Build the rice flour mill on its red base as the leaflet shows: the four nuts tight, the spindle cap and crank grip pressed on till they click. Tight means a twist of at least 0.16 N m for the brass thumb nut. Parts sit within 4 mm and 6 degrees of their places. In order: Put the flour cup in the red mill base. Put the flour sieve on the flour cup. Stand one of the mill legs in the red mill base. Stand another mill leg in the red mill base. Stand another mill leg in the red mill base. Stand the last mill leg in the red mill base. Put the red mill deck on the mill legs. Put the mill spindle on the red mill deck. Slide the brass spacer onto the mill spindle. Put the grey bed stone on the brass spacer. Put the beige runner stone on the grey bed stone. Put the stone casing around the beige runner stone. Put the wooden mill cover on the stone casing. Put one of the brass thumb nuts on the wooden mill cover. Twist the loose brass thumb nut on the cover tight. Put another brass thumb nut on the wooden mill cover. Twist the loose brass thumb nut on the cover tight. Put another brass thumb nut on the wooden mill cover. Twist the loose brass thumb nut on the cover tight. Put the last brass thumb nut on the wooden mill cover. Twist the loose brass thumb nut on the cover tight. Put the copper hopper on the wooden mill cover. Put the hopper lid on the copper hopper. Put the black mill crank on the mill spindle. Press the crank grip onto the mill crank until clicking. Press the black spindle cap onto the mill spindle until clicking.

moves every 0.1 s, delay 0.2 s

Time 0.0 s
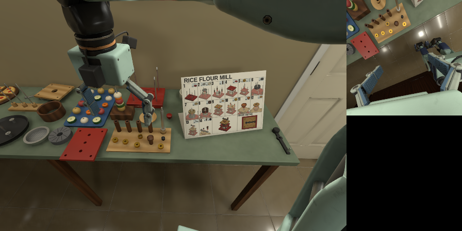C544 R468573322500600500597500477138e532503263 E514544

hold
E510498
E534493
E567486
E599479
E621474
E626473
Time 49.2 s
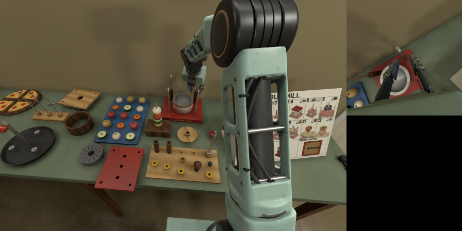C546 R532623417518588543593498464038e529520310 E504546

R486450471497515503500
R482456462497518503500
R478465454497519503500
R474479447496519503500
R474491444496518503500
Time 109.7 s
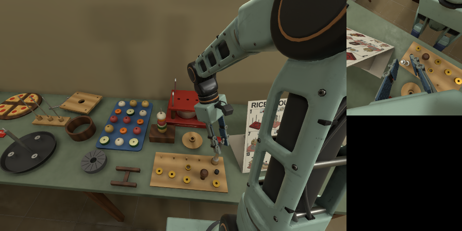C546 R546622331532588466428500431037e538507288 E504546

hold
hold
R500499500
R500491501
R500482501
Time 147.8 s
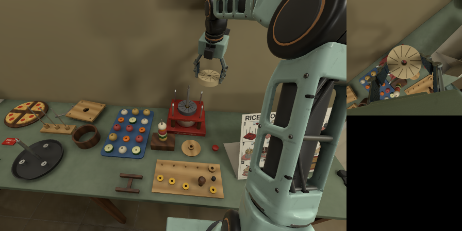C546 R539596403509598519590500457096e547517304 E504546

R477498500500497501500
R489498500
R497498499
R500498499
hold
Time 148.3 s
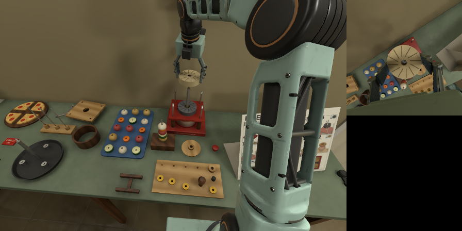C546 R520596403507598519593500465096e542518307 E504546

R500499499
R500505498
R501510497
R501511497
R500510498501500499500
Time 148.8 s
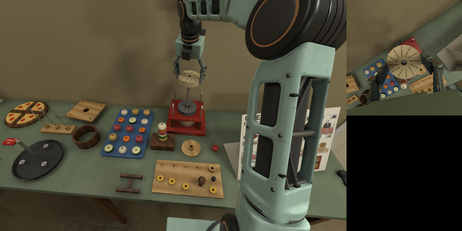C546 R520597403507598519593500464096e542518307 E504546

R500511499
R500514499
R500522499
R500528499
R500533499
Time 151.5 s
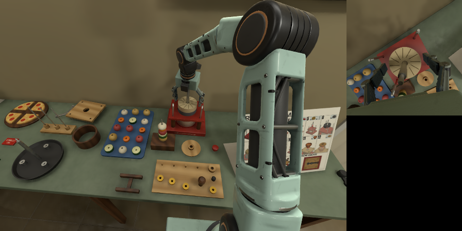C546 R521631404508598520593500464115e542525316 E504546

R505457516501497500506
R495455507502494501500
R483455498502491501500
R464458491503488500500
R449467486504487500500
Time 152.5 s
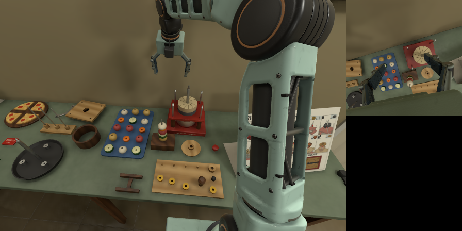C546 R496592405499596529600503493122e536518307 E504546

R433501481503489501500
R434506481503489501500
R435511481503488501505
R437517482503488501500
R439522483503488502500
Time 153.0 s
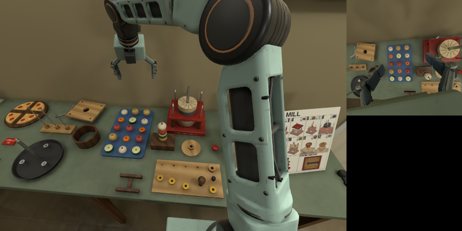C546 R460592395492594533599503514127e524519307 E504546

R441528483503488502500
R443533483504488501500e475517509
R446538484504487501500
R449542485504487502505
R453547486503488502500
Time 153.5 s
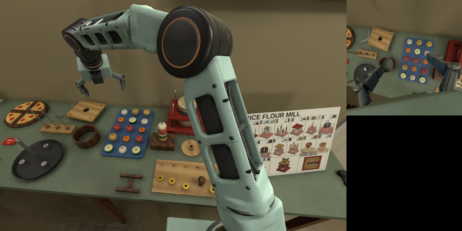C546 R427605385484592536593503536132e509527311 E504546

R457550487503488502500
R460553489504488502500
R463555489504489502500
R468552490503490501500
R474547493503491501500
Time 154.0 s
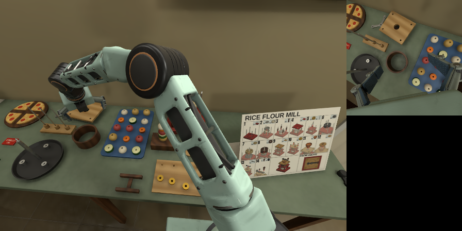C546 R401631378473589536582502557137e493541316 E504546

R482535495502493501500
R489522497501496501500e494516504
R495510500501498501500
R499503501
hold
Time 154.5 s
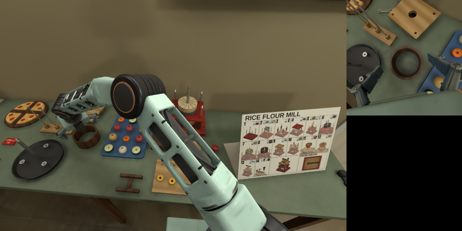C546 R388653374468588535574500568137e483556317 E504546

R501500500
hold
hold
R500500501
hold
hold
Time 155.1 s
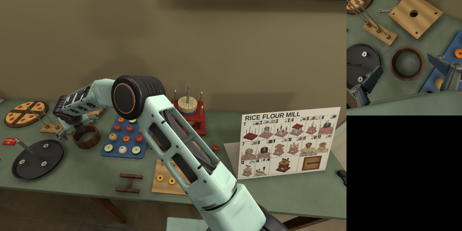C546 R387654374467587536573500568137e483556318 E504546

hold
R501508501
R502515503
R501521503
R500522501
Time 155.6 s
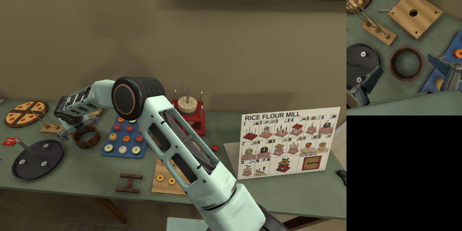C546 R388656375467588535573500568137e483557318 E504546

R500519500
R500512500
R501507500
hold
hold
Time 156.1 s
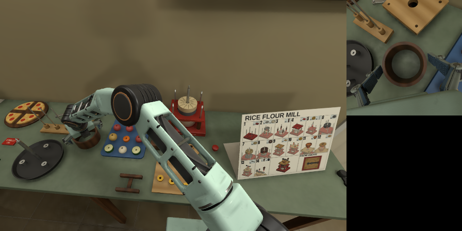C546 R388665376467588535573500568137e481562319 E504546

R499499500500500500471
hold
hold
hold
hold
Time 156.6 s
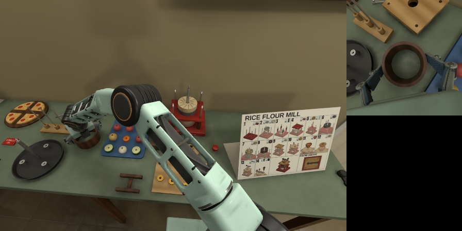C546 R388665376467587536573500568121e481563319 E504546

hold
R500499500
R500491500
R500482500
R501479500
R501482500
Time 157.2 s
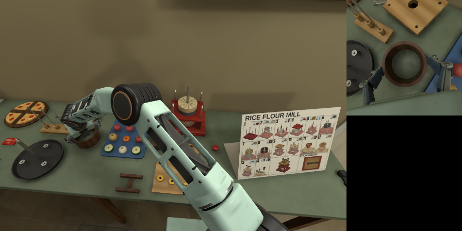C546 R388663376467587536573500568119e481562319 E504546

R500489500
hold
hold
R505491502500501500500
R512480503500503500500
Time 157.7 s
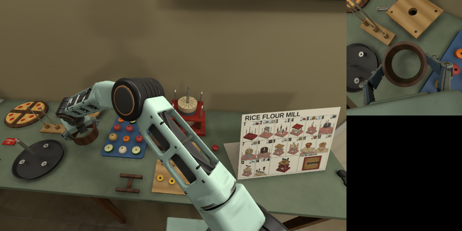C546 R388657375467588536573500568119e483558318 E504546

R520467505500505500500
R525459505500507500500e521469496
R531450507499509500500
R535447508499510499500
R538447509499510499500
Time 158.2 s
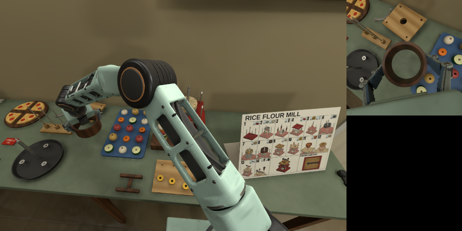C546 R398641377470587539579500561119e489546316 E504546

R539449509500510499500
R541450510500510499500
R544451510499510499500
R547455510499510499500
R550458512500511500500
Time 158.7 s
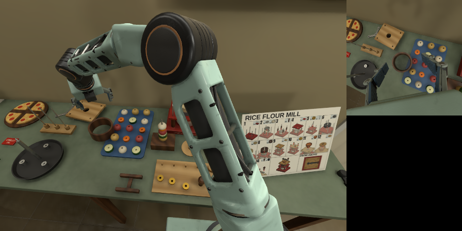C546 R419612382478587544589500546108e504527309 E504546

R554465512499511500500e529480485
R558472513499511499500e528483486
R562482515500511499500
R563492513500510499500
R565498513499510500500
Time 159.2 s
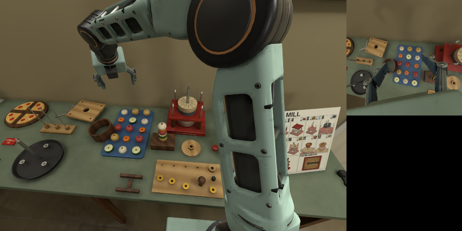C546 R449593388486587547596500527108e520515300 E504546

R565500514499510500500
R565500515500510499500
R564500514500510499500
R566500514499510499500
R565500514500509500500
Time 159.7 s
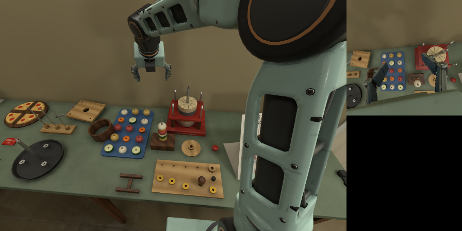C546 R484592396496587549600500509108e532509291 E504546

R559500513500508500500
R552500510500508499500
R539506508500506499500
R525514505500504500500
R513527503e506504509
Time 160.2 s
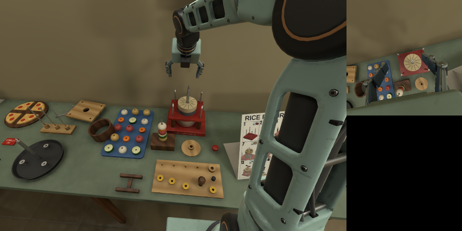C546 R516592402503587548600500493108e539507288 E504546

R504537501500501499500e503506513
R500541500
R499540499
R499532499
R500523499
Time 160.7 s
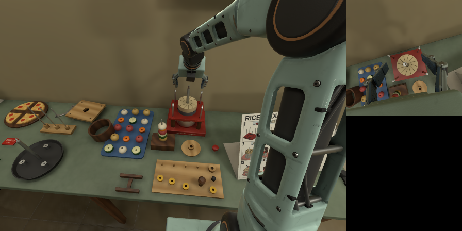C546 R521610403505588548600500490108e541510294 E504546

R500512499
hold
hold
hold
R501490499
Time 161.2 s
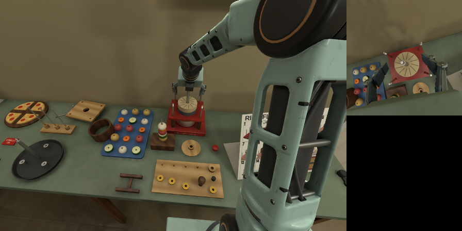C546 R521618403505587548600500490108e540512298 E504546

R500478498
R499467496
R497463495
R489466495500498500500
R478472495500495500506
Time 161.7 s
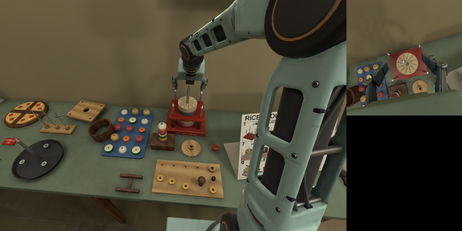C546 R521608402505587549600500490108e540510294 E504546

R463480494499492499500
R450483492498489499500
R442485491499487499500
R438486491499486499506
R437489491499487499500
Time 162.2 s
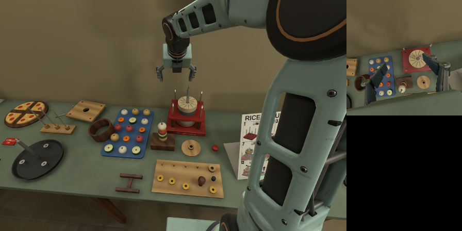C546 R502594398499588547600499505114e538507289 E504546

R436491491499487499500e489508516
R436494490499486499500
R438499491499486499506
R438509491499486499500
R440520491499485499500
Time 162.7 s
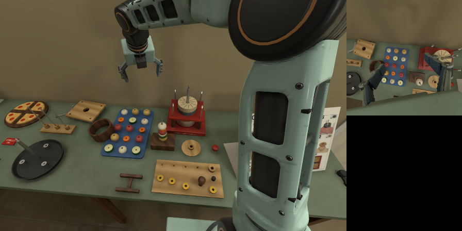C546 R467589393489589544595496530122e531511295 E504546

R444531491499484500500
R449539491499484500506
R454546492499484499500
R457549493499485499500
R460553493499485500500
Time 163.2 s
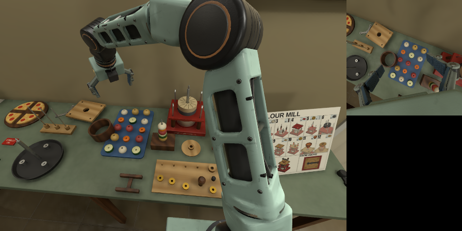C546 R436604388480591537583495556132e518521308 E504546

R464553494499485500505
R466555494499486500500e481537524
R467555495499486500500
R471550495500487500500
R476543496500490500500
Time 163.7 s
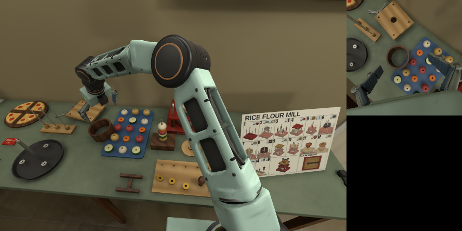C546 R415633385473592528564496577137e506539321 E504546

R483531497500493500500
R489522499500495500500
R495510500
hold
hold
